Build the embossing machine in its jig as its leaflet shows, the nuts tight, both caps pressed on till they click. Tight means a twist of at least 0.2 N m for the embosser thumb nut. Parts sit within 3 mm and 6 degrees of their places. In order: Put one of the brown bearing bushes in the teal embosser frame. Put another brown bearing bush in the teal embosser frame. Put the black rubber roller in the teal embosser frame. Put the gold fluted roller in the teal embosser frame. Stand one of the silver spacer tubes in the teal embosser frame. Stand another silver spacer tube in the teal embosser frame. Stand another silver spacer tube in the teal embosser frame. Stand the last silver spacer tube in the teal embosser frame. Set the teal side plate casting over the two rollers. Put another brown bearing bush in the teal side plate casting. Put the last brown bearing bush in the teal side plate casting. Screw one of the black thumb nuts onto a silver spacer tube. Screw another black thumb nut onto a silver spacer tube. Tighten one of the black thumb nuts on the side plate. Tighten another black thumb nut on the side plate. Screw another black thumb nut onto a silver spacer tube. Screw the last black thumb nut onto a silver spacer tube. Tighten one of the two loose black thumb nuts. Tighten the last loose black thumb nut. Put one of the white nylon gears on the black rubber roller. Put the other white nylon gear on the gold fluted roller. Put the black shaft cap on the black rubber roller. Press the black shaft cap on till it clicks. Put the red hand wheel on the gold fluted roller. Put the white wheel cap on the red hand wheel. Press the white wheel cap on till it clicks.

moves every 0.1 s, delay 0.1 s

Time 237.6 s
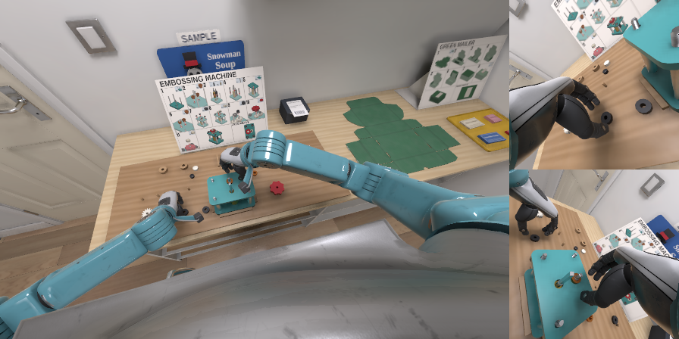C558 R487615326498600502422497563035t516522624i524572625m506572625e579585298 L435641299498600505548506412040t515481624i524426625m506426625e391589228

R535531537500496500500
R523546525500497500500
R513551514500497500500
R505544505
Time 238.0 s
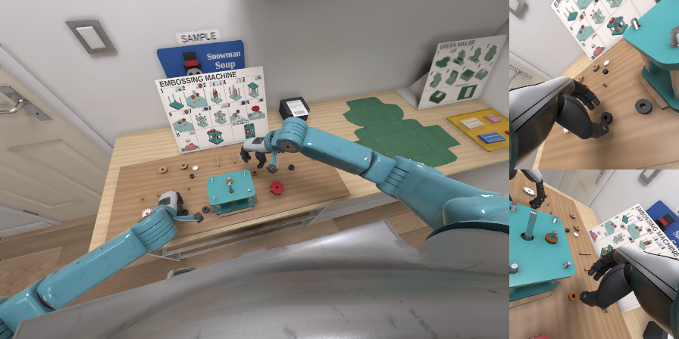C558 R500628339498600502419497559035t515522624i523572625m506572625e587584295 L435641299498600505548506412040t515481624i524426625m506426625e391589228

R501531501
R500516499
R500506499
hold
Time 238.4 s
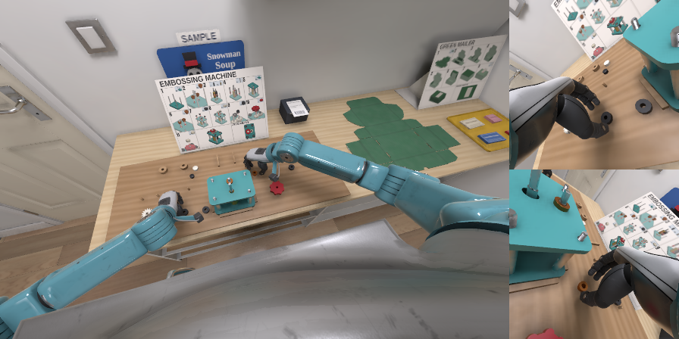C558 R500640340498600502418497557035t515522624i523572625m506572625e586586293 L435641299498600505548506412040t515481624i524426625m506426625e391589228

hold
hold
R498507500
R497515501t500508499i500497499m500496499
R498517501t500502500i500498500m500498500
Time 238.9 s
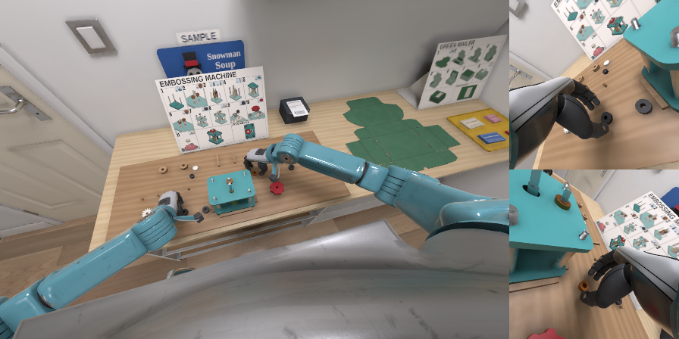C558 R500642340498600502418497558035t515522624i523572625m506572625e585587293 L435641299498600505548506412040t515481624i524426625m506426625e391589228

R499513500t500505500i500498500m500498500e498501500
R500507499t501513497i499493499m500494498
Rt499500500i500501500m501500500
Rt499496501i501501501m500500501
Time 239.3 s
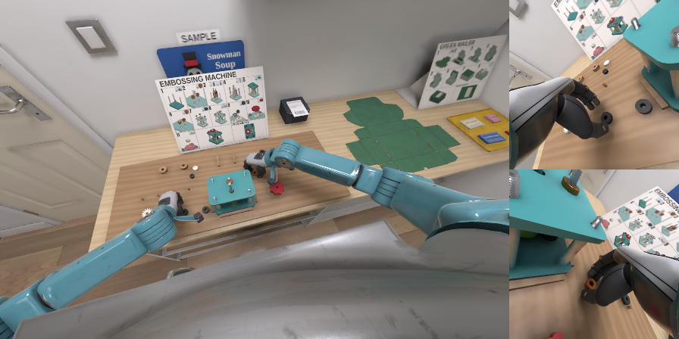C558 R500646340498600502418497558020t516532623i523567625m506567624e584587293 L435641299498600505548506412040t515481624i524426625m506426625e391589228

hold
hold
R500500501t500505500i500495500m500495500
R500499501i500493500
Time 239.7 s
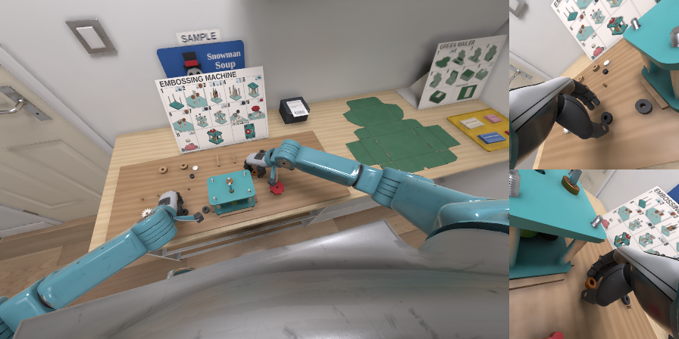C558 R500646340498600502418497558027t515526624i524568626m506568626e584587293 L435641299498600505548506412040t515481624i524426625m506426625e391589228

R500499501i500493500m500494500
Rt500504500i500495500m500495500
Rt501507498i499495498m500496498
R500497500t502516495i498492497m500493497
